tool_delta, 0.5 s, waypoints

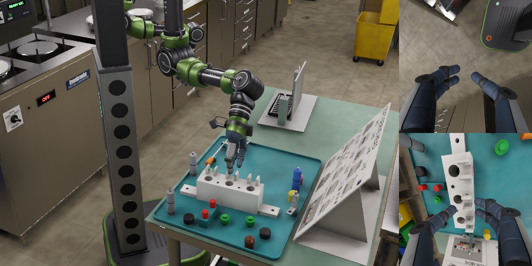R 97 750 1070, -7 98 -16, 37 17 91, 33, tips 0 -25 145, 12 24 147, -12 25 146. L -48 862 1907, 18 98 7, -93 19 -33, 20, tips 0 19 145, 12 -18 147, -12 -18 147. Base. Camera 1772, 0 51 86, 100 0 0

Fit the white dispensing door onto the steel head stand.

R500507552500500500501t500500500i500500500m500500500 L500500500500500500501t500500500i500500500m500500500 B500500500
